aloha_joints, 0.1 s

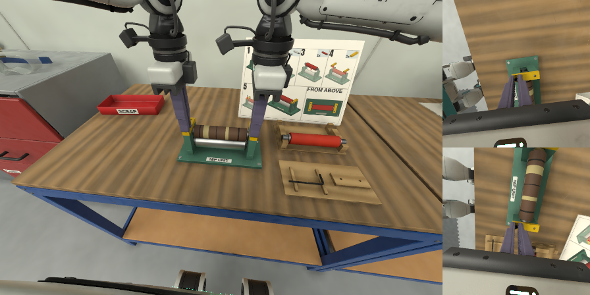R joints 115 17 -97 83 -66 94 -24, 467 -50 125, 0 0 -100, 100 -2 0, 9. L joints 134 24 -125 90 -49 80 138, 470 139 124, -1 0 -100, 100 -2 -1, 9. Torso joints 205. Base. Head 6 46. Camera 150 8 375, 69 7 -72, 10 -100 0
[2.346, 0.420, -2.190, 1.566, -0.860, 1.398, 2.406, 0.07, 2.014, 0.298, -1.698, 1.447, -1.155, 1.633, -0.419, 0.07, 0.205, 0.000, 0.000, 0.000, 0.098, 0.798]

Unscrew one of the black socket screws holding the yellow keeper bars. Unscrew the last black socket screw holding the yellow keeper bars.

[2.377, 0.402, -2.236, 1.565, -0.820, 1.374, 2.668, 0.18, 1.988, 0.299, -1.661, 1.444, -1.184, 1.656, -0.690, 0.18, 0.205, 0.000, 0.000, 0.000, 0.098, 0.798]
